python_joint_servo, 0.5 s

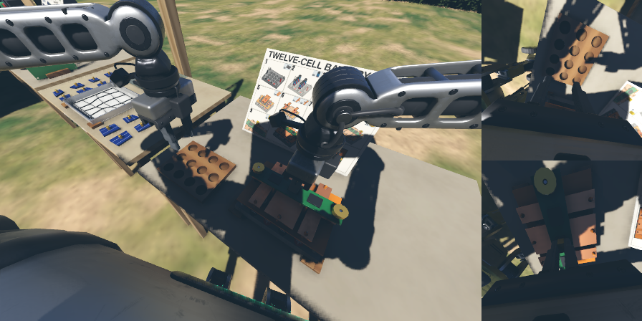R joints 102 25 -101 118 -83 80 20, 333 -45 130, 0 0 -100, 95 -31 0, 11. L joints 111 64 -101 125 101 -91 -41, 351 240 182, 1 0 -100, 98 -19 1, 42. Torso joints 429. Base. Head 16 50. Camera 113 21 447, 61 18 -77, 28 -96 0
right.servo_j([1.784, 0.432, -1.763, 2.066, -1.445, 1.391, 0.349])
right.gripper.move(0.011)
left.servo_j([1.929, 1.117, -1.759, 2.181, 1.771, -1.587, -0.712])
left.gripper.move(0.042)
torso.move(0.429)
base.move(0.000, 0.000, 0.000)
head.move(0.288, 0.879)

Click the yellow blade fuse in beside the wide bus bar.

right.servo_j([1.788, 0.438, -1.759, 2.071, -1.442, 1.390, 0.348])
right.gripper.move(0.028)
head.move(0.287, 0.878)
